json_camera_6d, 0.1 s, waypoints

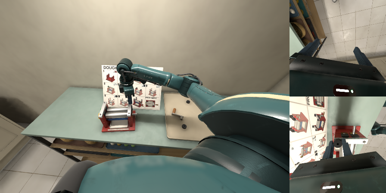R -88 21 572, 0 72 69, 28 66 -70, 26. L -486 286 147, 0 73 69, -48 60 -64, 110. Base. Head -31 43. Camera 562, 0 -73 -69
{"right": {"position": [-0.088, 0.021, 0.572], "rotation": [0.961, -0.189, 0.202, 0.277, 0.663, -0.696], "gripper": 0.026}, "left": {"position": [-0.486, 0.286, 0.147], "rotation": [0.876, 0.332, -0.350, -0.483, 0.603, -0.635], "gripper": 0.110}, "base": [0.000, 0.000, 0.000], "head": [-0.542, 0.755]}

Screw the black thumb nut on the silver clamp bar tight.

{"right": {"position": [-0.088, 0.020, 0.572], "rotation": [0.960, -0.189, 0.206, 0.280, 0.665, -0.693], "gripper": 0.040}, "left": {"position": [-0.486, 0.286, 0.147], "rotation": [0.873, 0.333, -0.356, -0.487, 0.596, -0.638], "gripper": 0.110}, "base": [0.000, 0.000, 0.000], "head": [-0.529, 0.757]}
